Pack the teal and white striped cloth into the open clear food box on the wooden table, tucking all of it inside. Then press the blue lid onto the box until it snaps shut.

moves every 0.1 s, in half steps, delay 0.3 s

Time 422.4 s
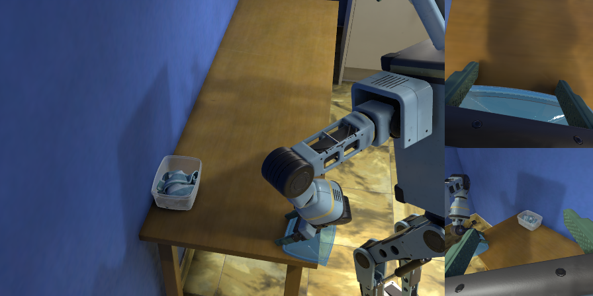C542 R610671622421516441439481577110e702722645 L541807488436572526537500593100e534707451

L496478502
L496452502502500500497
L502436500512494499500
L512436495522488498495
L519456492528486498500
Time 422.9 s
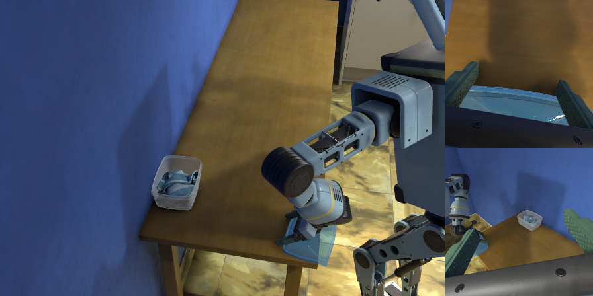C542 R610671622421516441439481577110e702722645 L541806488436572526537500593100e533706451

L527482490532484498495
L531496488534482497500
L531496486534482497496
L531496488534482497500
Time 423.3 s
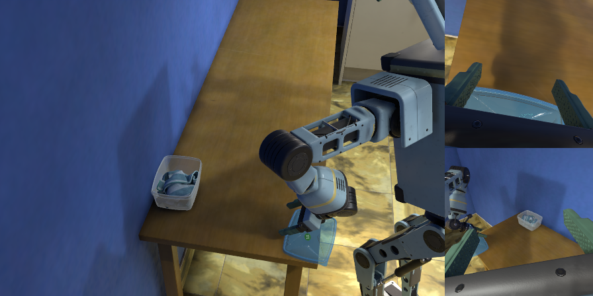C542 R610671622421516441439481577110e702722645 L543793487434569530530487594092e532696454

L529496488534482499495
L529496488534482499500
L531496486532484498496
L531496486534484497500
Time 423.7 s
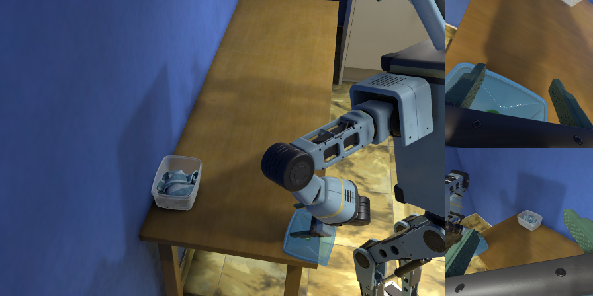C542 R610671622421516441439481577110e702722645 L550792485431562538517463591083e534704451

L531496486534486497495
L533496485536488497500
L533496485536488499496
L535496483536490501500
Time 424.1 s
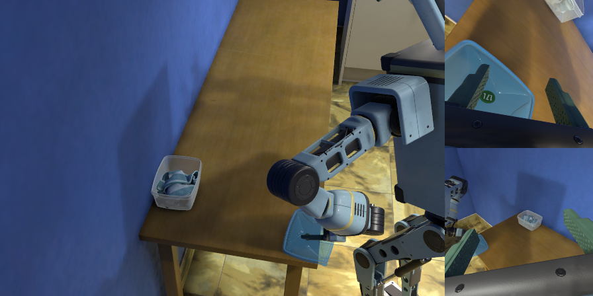C542 R610671622421516441439481577110e702722645 L556791482426553543505441581074e537713447

L537496483536494501497
L539496483536498501500
L539496485538498501496e544532471
L539496483538498501500e555520458
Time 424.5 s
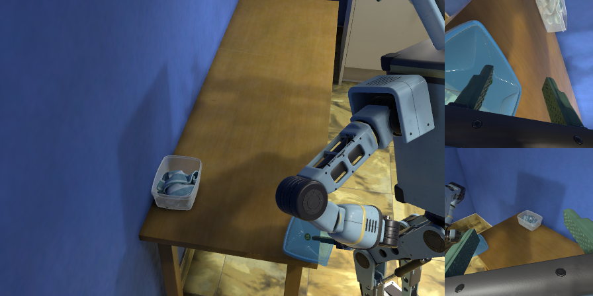C542 R610671622421516441439481577110e702722645 L563790478423541548498422562065e543722443

L539494481536500503496e559512455
L539494481536500503500e563510457
L537500481538500501497e569510459
L535520481536500501500e574526468
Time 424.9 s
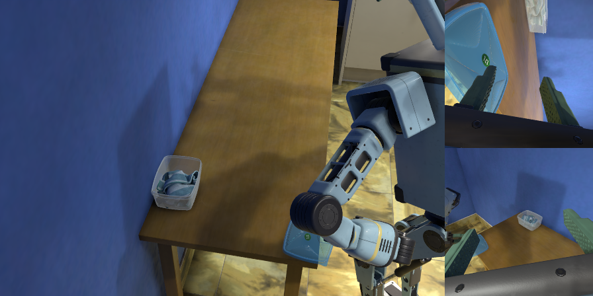C542 R610671622421516441439481577110e702722645 L571789474421525556497407538058e552729436

L531544484532500502500e579540478
L519570492522500502500e583544484
L506584500510500501500e581540490
L498572502e564530495
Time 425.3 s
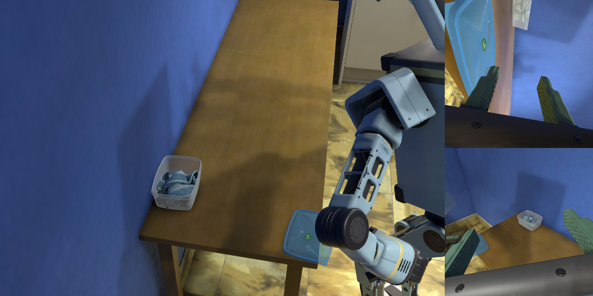C542 R610671622421516441439481577110e702722645 L579790470420507560499401511051e567733428

L496550502500498498500e544520499
L498526500e522508498
L498508500e506500500
hold
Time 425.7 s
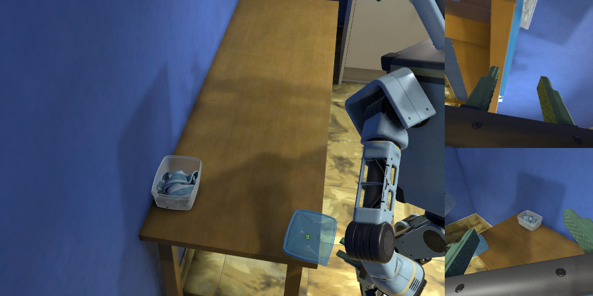C542 R610671622421516441439481577110e702722645 L582805469420499560501400500051e584741426

hold
L493500513500500500491e504496496
L484500525500498500482e506496496
L478498530e500496498
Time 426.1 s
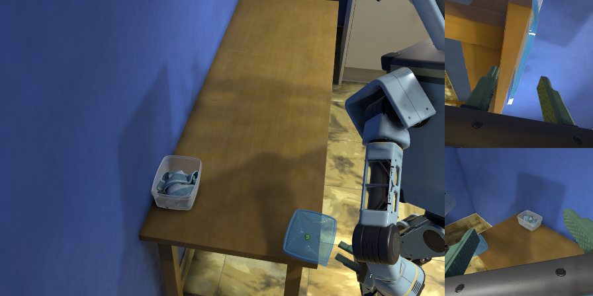C542 R610671622421516441439481577110e702722645 L581809469420500560500400500051e587742425

L478498530500498500493
L480500528500498500500
L484500523500498500500
L489500515
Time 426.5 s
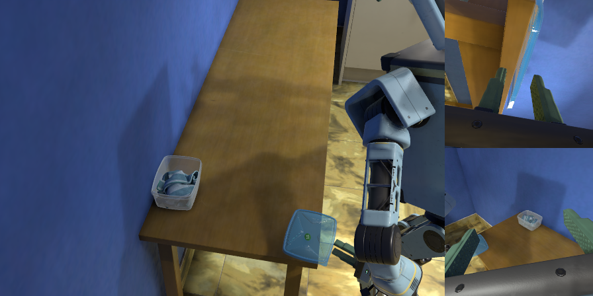C542 R610671622421516441439481577110e702722645 L578808473419500559500400500033e587742425

hold
hold
L500500498500500500474
hold
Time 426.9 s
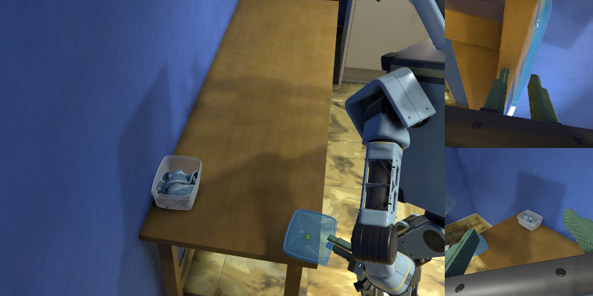C542 R610671622421516441439481577110e702722645 L575808478419500558500400500026e586742426

hold
L502502500
hold
hold
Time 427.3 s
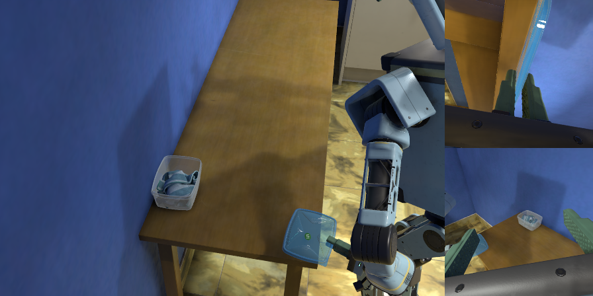C542 R610671622421516441439481577110e702722645 L575808478419499558501400500008e585742426

L496480502
L490456505
L483430507500498498500
L477412510
L471402512500498500500
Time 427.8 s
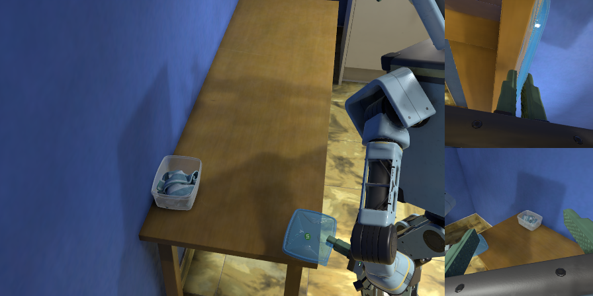C542 R610671622421516441439481577110e702722645 L574807478418500558500400500008e584741425

L467402515500498500500
L454410522500498498500
L440422529500496498500
L427442540502496498500
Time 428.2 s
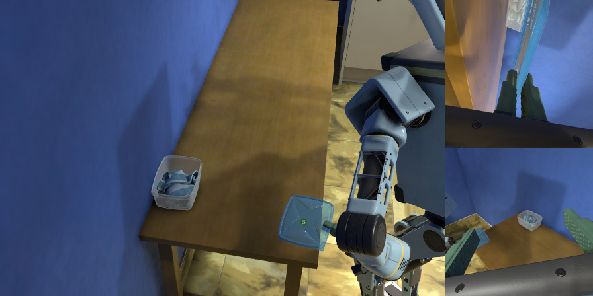C542 R610671622421516441439481577110e702722645 L569789480418502557499400501008e573728423

L417462547500494498500
L410480551500494496500
L408492551500494494500
L408498551500494496500
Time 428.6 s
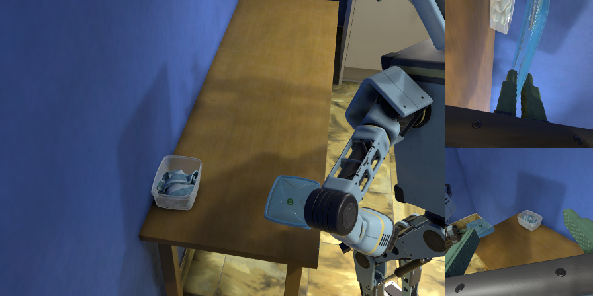C542 R610671622421516441439481577110e702722645 L557773487417504555496400501008e555716430

L408500553498494496500
L408500551498494494500e441460591
L406498551498494494500e460452573
L407498547500492496500e474454554
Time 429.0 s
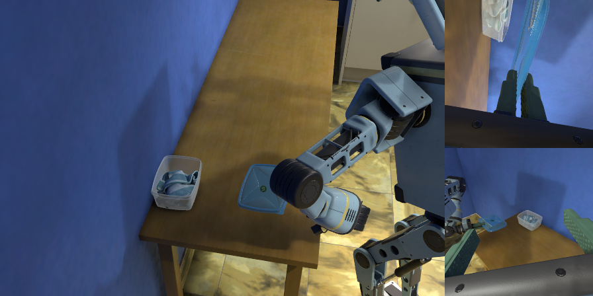C542 R610671622421516441439481577110e702722645 L538770498415507552493400502008e537710447

L417500543500492496500e483460537
L436500533
L458500521498498498500
L479500512
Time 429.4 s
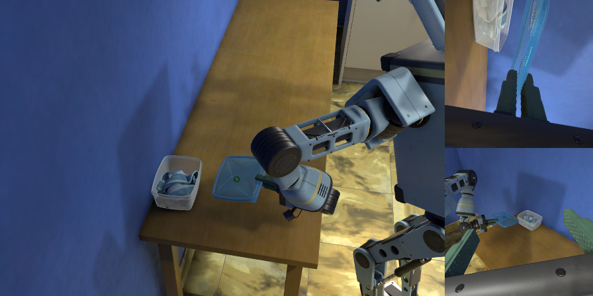C542 R610671622421516441439481577110e702722645 L518771509413511549489401503008e527700464

hold
hold
hold
L483500507500498498500
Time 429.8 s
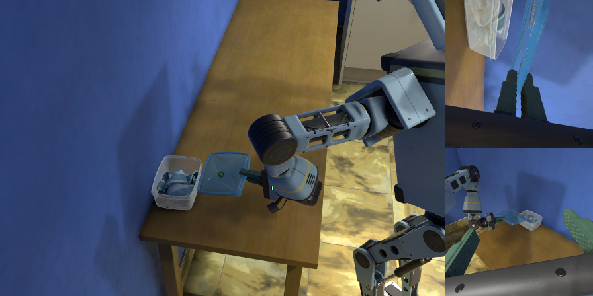C542 R610671622421516441439481577110e702722645 L509771514413513547487401503008e526696468

L463500519
L442500533500496498500
L429502538500496496500e497486514
L423504540500496496500e495488514
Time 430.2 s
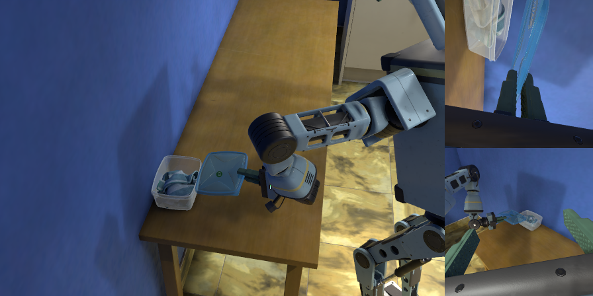C542 R610671622421516441439481577110e702722645 L506771515412514546486401503008e525695468

L423506538500496496500e497500508
L424512532e498512496
Re502502500 L426520528500498498500e500522496
L433526519498498498500e498526506
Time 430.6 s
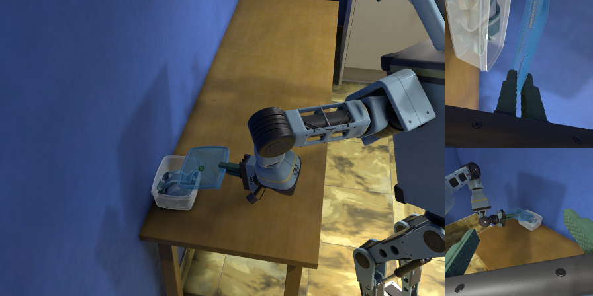C542 R610671622421516441439481577110e702722645 L491772523411516544484401503008e525692470

L441526517e493520519
L455524512e492516527
L469518508
L484508503
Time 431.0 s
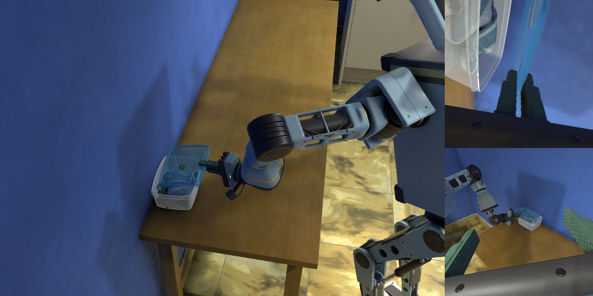C542 R610671622421516441439481577110e702722645 L475776529411517542483402503008e524697471

L496506498
hold
hold
L500512500
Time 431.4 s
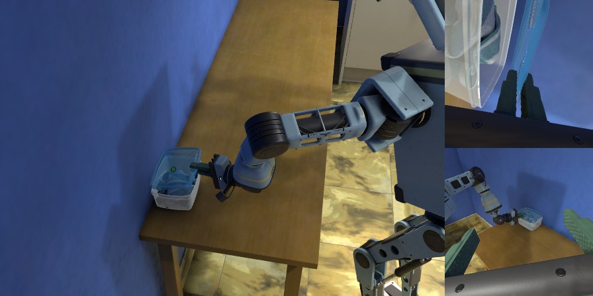C542 R610671622421516441439482577110e702722645 L470779530411517542482402503008e523699475

L498524498
L498526498
L500520500500502502500
L502512502502502504500
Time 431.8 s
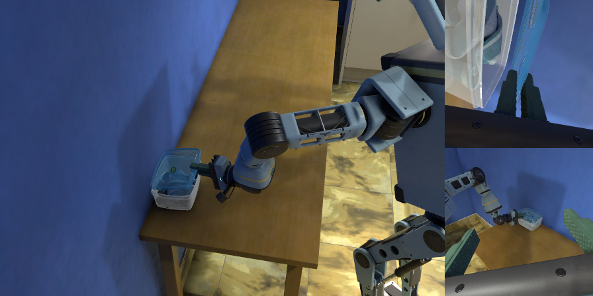C542 R610671622421516441439481577110e702722645 L469780530411517542483402503008e523700476

L504508500502500504500
L504506500500500504500
L504506500500500502500
hold
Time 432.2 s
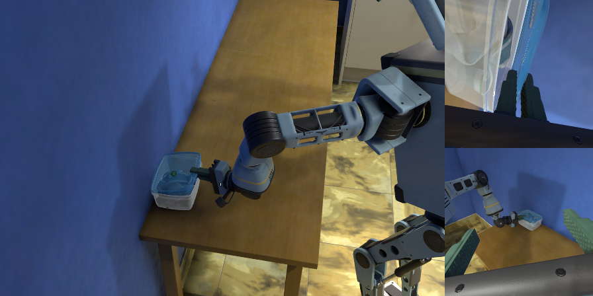C542 R610671622421516441439481577110e702722645 L469784530411515542485401502008e522703481

L502502500
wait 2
L500502500500500500514
L500502500500500500506
L500500500
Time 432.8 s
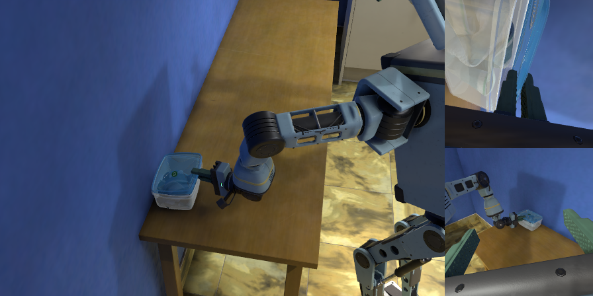C542 R610671622421516441439481577110e702722645 L470785530410513542487401502008e521704483

hold
L506498498
L518496497
L528492494
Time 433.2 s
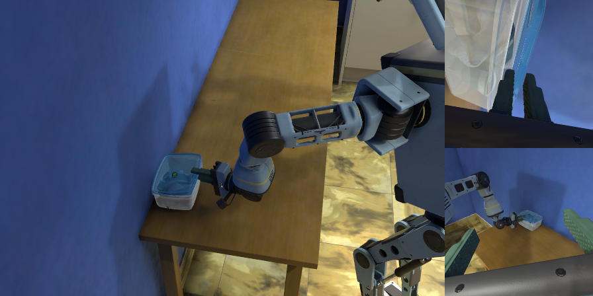C542 R610671622421516441439481577110e702722645 L470785530410513542487401503014e521705483

L532490494
L526486494500498498503
L518478497497496492500e507478465
L506474500493496485492e509462463
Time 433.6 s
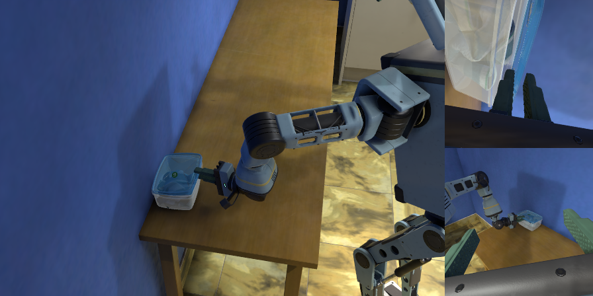C542 R610671622421516441439481577110e702722645 L473784529410513542487401502014e522704481

L490476501490494479500e508454473
Re502498500 L476478504490492477497e507450485
L470482504490490473500
L466480507488490469495
